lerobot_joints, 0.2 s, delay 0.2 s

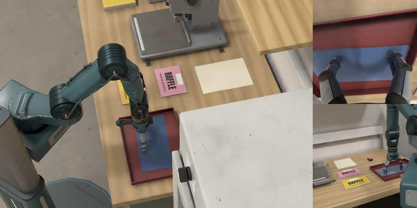R joints 64 -18 40 132 2 8 -89, 288 -300 898, 0 1 -100, 76 65 1, 99, tips 0 -58 121, 10 55 123, -10 56 123. Torso joints 768. Camera -536 -986 2556, 48 35 -81, 55 -84 -4
{"j1.pos": 64.1, "j2.pos": -17.6, "j3.pos": 39.9, "j4.pos": 132.2, "j5.pos": 2.1, "j6.pos": 8.3, "j7.pos": -89.3, "grip.pos": 93, "thumb_x.pos": 0.0, "thumb_y.pos": -57.9, "thumb_z.pos": 120.9, "index_x.pos": 9.7, "index_y.pos": 55.2, "index_z.pos": 122.7, "middle_x.pos": -9.7, "middle_y.pos": 55.8, "middle_z.pos": 123.1, "t1.pos": 768.2}

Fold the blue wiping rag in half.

{"j1.pos": 64.0, "j2.pos": -17.6, "j3.pos": 40.3, "j4.pos": 131.9, "j5.pos": 2.0, "j6.pos": 8.2, "j7.pos": -89.2, "grip.pos": 85, "thumb_x.pos": 0.0, "thumb_y.pos": -49.7, "thumb_z.pos": 123.1, "index_x.pos": 9.7, "index_y.pos": 48.3, "index_z.pos": 124.2, "middle_x.pos": -9.7, "middle_y.pos": 53.1, "middle_z.pos": 124.1, "t1.pos": 768.2}
